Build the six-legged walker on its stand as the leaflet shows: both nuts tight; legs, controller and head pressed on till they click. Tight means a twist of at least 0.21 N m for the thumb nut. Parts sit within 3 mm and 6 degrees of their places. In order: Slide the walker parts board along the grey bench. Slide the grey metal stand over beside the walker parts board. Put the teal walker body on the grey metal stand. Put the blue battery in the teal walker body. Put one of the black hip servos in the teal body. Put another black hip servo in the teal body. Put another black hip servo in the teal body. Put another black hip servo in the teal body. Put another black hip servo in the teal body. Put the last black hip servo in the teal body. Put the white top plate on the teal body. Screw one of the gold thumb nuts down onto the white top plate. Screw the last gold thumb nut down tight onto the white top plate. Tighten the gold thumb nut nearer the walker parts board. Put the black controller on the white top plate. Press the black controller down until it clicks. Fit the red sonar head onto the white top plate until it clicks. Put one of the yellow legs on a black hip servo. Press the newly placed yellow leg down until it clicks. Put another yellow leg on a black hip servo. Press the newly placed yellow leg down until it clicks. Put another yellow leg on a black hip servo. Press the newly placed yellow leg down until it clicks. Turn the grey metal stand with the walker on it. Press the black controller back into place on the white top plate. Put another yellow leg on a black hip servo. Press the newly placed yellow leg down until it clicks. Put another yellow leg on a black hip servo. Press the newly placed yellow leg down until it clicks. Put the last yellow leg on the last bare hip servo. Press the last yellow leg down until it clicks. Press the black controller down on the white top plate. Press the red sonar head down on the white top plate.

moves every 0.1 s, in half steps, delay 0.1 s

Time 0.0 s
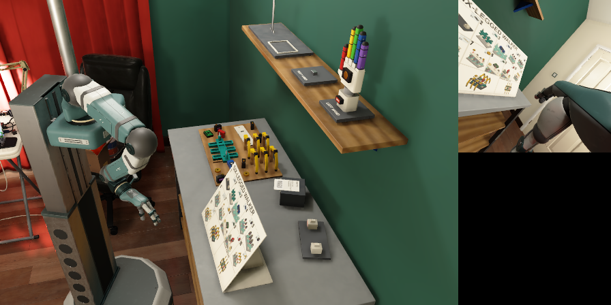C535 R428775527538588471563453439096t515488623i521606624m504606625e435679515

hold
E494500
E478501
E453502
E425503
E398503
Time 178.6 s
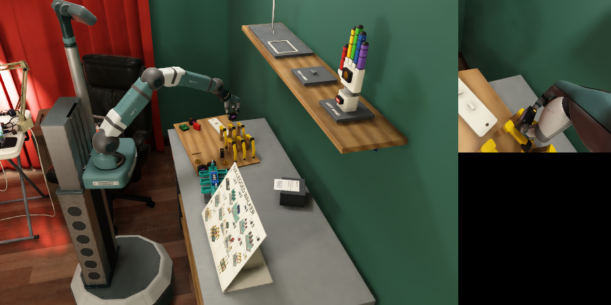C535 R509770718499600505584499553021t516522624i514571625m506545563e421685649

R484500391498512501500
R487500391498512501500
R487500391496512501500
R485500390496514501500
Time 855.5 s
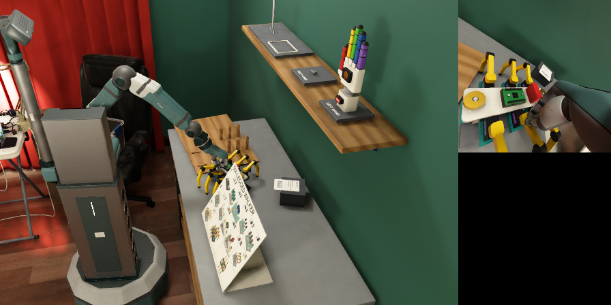C535 R494784618500600500598500480000t514539625i517551625m507543573e396677633

R493522496t501503499
R495528496t501504499i501499500
R498528499
R498536499t501510497i501493498m500500499
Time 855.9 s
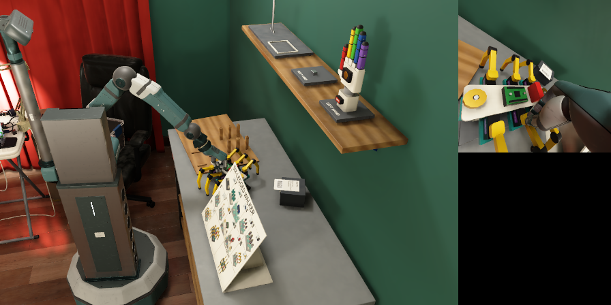C535 R493785617501600500598499480000t514540625i517551626m506543573e397677633

R498542499t502515495i502487495m500500497
R497544501501500503500t501515495
Rt501512496i501491496m500500497
Rt500514496i500489496m500500497
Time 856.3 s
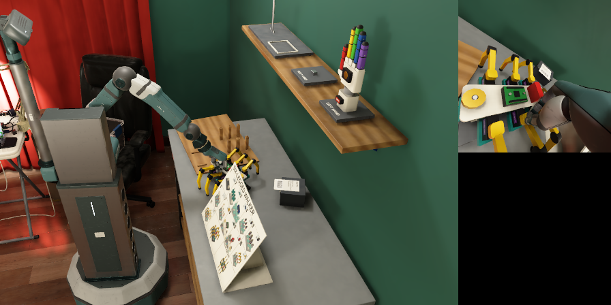C535 R493785617502600500598498480000t516541625i518551626m506543571e397678633

Rt501515495i501487495m500500497
hold
Rt502507498i501495498m500500497
Rt501505499i500496499m500501500
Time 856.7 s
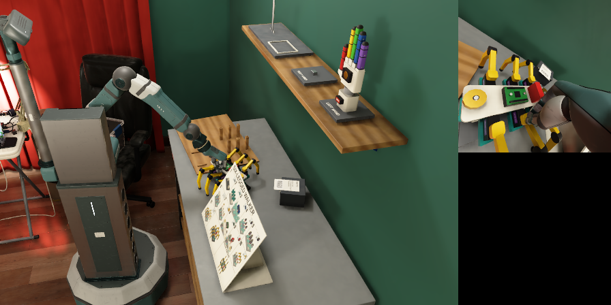C535 R493785617502600500598498480000t515542625i517551625m506543568e397678633

R498534499t500501500i499500500m500500503
R498522499m500500505
R496508499t502507498i501494498
R496494499t502511496i502491497m500501500
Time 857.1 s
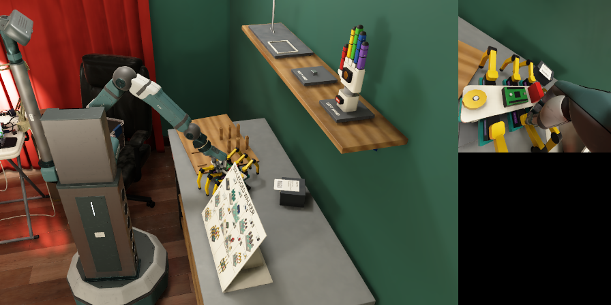C535 R493785617501600500598499480000t514541625i517551625m506543570e397678633

R499474497m500500498
R499456497m500500497
R498454499t502511496i501489496m500500497
R500462500i501490496m500500497
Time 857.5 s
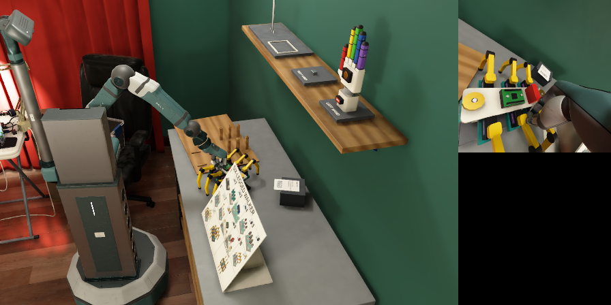C535 R493780617500600500598500480000t514542625i518551626m506544569e394675633

R502476501m500501498
Rt502512496i501489496m500501498
Rt502514495i501487495m500501498
Rt502505498i501495498m500500497
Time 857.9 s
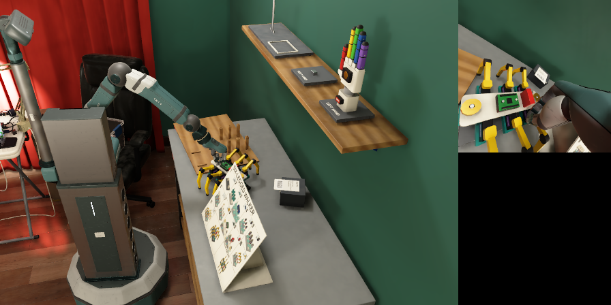C535 R493775617500600500598500480000t514542624i517552626m506544566e392673634

Rt502503499i501497499m500499500
Rm500499503
Rt501504498
hold
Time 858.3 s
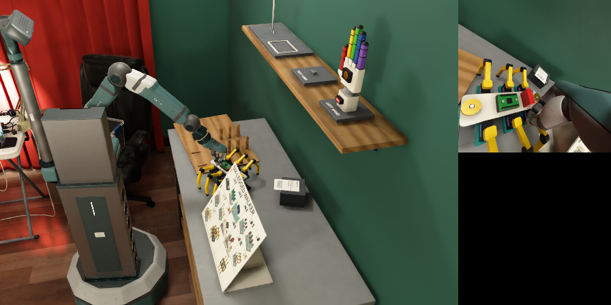C535 R493775617500600500598500480000t514542624i517553626m506544565e392673634

Rm500500501
R507500511500498500500m500500501
R517502525500494500500
R524504536500492500500t501504499
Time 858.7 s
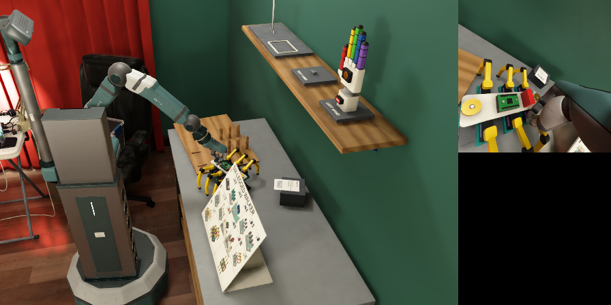C535 R493775618500600500598500481000t514541624i517552626m506544567e392674634

R528506541500492500500
R527506539500492500500
R523504533500494500500i501497499
R513502523
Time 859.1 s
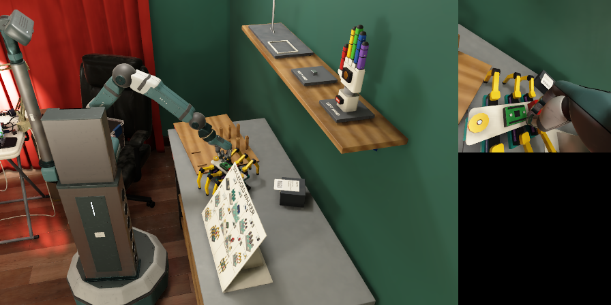C535 R499776626500600500599500486000t514541624i517552626m506544568e396676636

R507500511
Rt501503499
hold
hold
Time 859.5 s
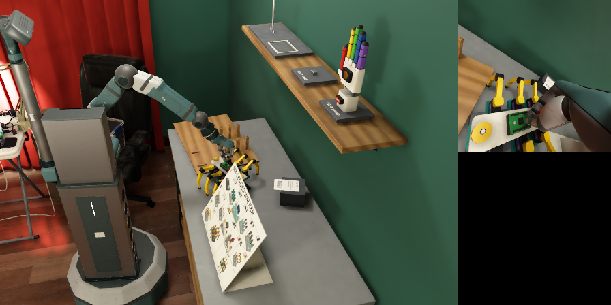C535 R501776628500600500599500488000t514541624i518552626m506544568e397677637

R497510501t501503498
R495524502
R495532502500500500500
R497532501
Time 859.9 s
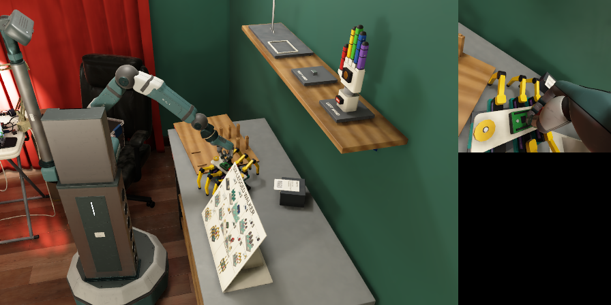C535 R500780629500600500599500488000t514541623i518552626m506544568e398678637

R502526501
R505518504500498500500
R503520503t501505499i500497499
R502526501t501509498i501491497
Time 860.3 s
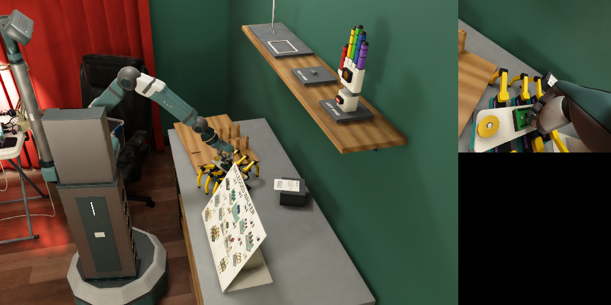C535 R501783629500600500599499488000t514542623i518552626m506544568e400680637

R502530501t502513496i502486494m500500498
Rt502514496i502486495m500500497
hold
Rm500501497
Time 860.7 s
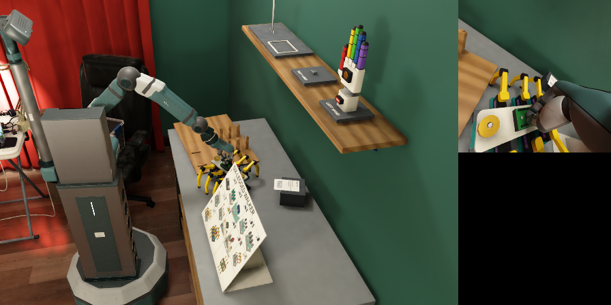C535 R500783629501600500599499489000t515543623i520551626m506544566e400680637

hold
Rt502514496i498487494
hold
R502524501t502513495m500500499
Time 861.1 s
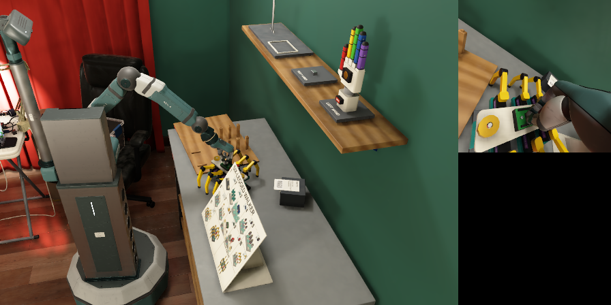C535 R500783629501600500599499489000t514543624i518551626m506545563e400680637

R502512501t502513495i503487495
R502498501t502512495i503487495
R502482501t502511495i503488495
R499462502t501502499i499497499m500501499
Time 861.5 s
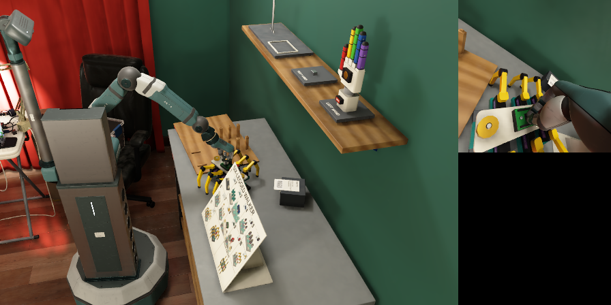C535 R501782629500600500599500488000t514544624i519552626m506545562e400680637

R499454502t501500499i499498499m500500501
R500458500i499498499m500499503
R500468500m500499504
R500480500m500499504
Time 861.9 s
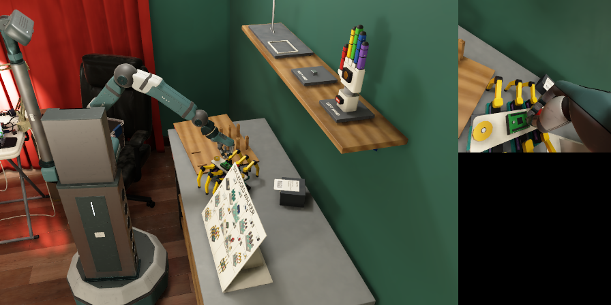C535 R501774629500600500599500488000t513542623i518552626m506544564e396677638

R500492500
hold
Rm500500501
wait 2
R513500486500502500500
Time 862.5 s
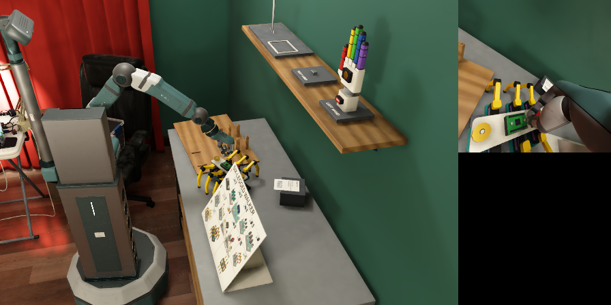C535 R501772629500600500599500489000t513542623i518552626m506544568e395676638

R527500469500504500500
R538502456500506500500
R540504452500508500500
R529516464
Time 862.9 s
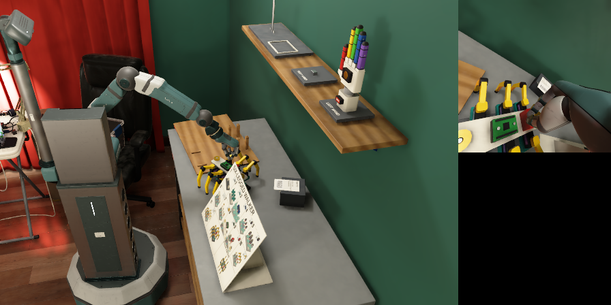C535 R507772623500600500599500485000t513542623i518552626m506544568e399679636

R515528482
R504530493
R501526496
R499522497
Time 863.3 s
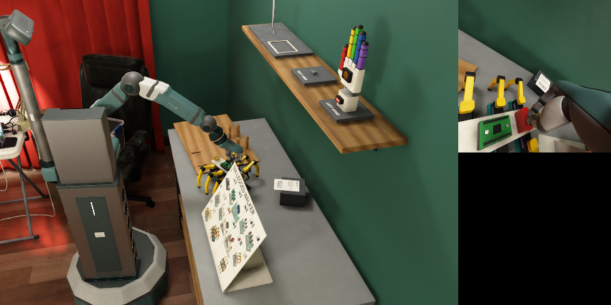C535 R510777619500600500599500483000t513542623i518552626m506544568e404684634

R498518499t501502499
R498526499i500499500
R498532499
R496532501501500503500t502506498i500498499
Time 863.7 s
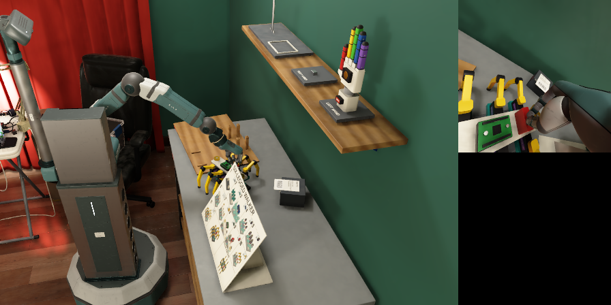C535 R511778619502600500599498483000t513540623i518550625m506544568e404684633

Rt502512497i501493497
R496532501501500504500t503515496i501489496m500501498
Rm500500497
Rm500500497
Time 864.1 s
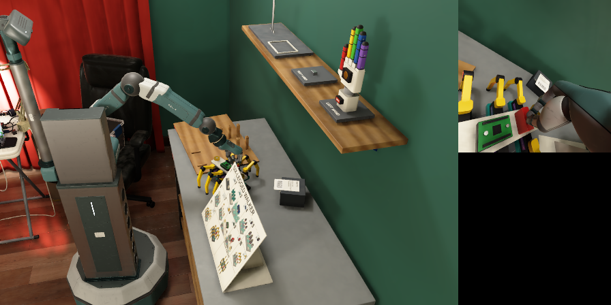C535 R510778619502600500598498483000t513542623i519550625m506544567e404684633

Rm500500497
Rt503513496i501488495m500501498
R497522501t503512496i501489495
R497510501t503514496i500487495
R500498500
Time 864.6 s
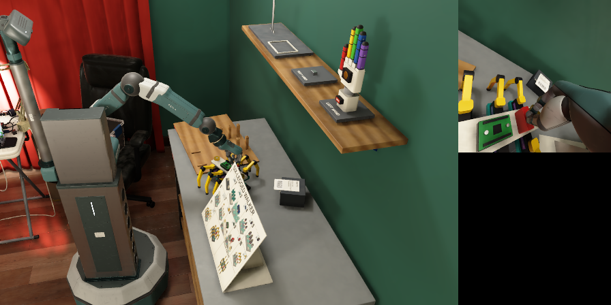C535 R510778619501600500598499483000t514543624i521550625m506545563e404684633

R498484499
R498466499t503504499i498496498m500500501
R498458499t503500500i497501500m500499504
R500464500t503500500m500499507
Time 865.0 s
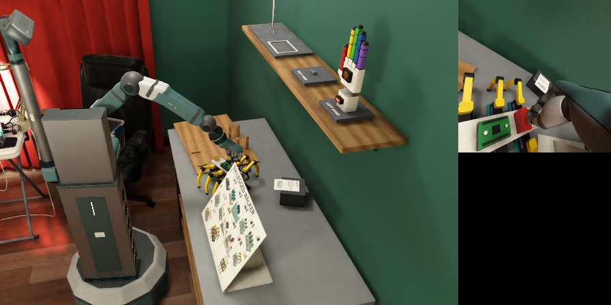C535 R510775619500600500599500483000t512543624i519550625m506545563e403683634

R502472501m500499507
R500484500t504509498i501493498
Rt503511497i501492497m500500501
Rt503507498i500495498m500500497
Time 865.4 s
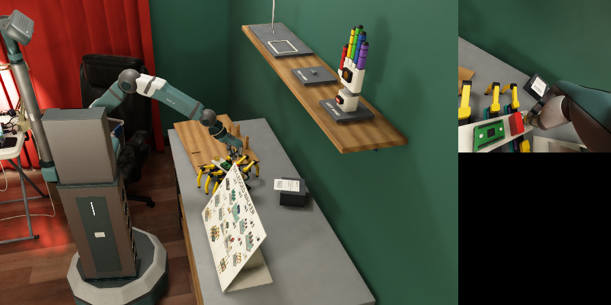C535 R510768619500600500599500483000t512541625i517551625m506544571e401681634

Rt503501499i500502500m500500499
Rm500500501
Rt503502499m500500503
Rm500500503
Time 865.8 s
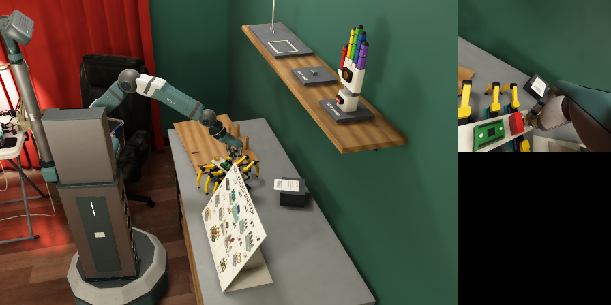C535 R510769619500600500599500483000t512539625i517550625m506544570e401681634

Rm500500503
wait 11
Rt502502499
Ri500503501
Rt502503499
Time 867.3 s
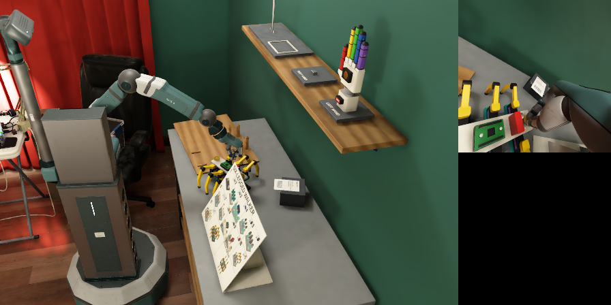C535 R510769619500600500599500483000t513539625i517550625m506543574e401681634

Rt502504499i501501500m500500499
R500494500t502504499
R500476500t501494500i499508501
R497454501t501480501i498524502m500500501
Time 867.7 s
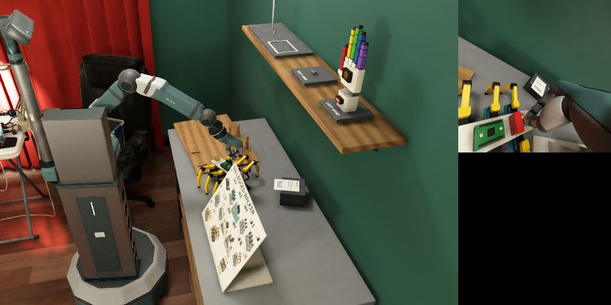C535 R510768619500600500599500483000t513540624i518550625m506544573e401681634

R493434502t501473500i498526501
R484426503t501479500i499524499
R460432505i499513498
R438446508i499506499
